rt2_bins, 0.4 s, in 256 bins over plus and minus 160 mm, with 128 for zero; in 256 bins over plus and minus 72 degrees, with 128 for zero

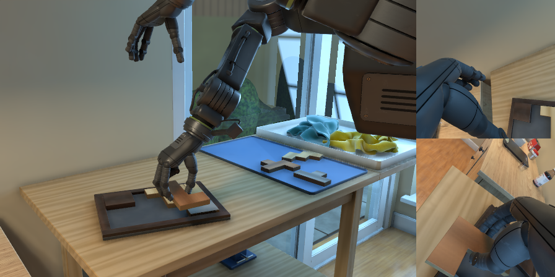R 434 36 888, -1 -2 -100, 57 82 -2, 26, tips 12 19 104, 20 58 105, 5 58 105, -8 35 47, -18 35 43. L 514 -24 1144, 0 0 -100, -100 0 0, 81, tips 13 10 103, 18 -89 104, 3 -90 105, -11 -90 102, -24 -88 86. Base. Camera 44 646 1204, 45 -85 -27, -88 -47 1

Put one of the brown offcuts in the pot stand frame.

0 128 160 128 129 128 148 220 128 128 128 128 128 128 128 128 128 128 128 128 128 128 128 128 129 128 128 128 128 0 128 128 128 128 128 128 128 128 128 128 128 128 128 128 128 128 128 128
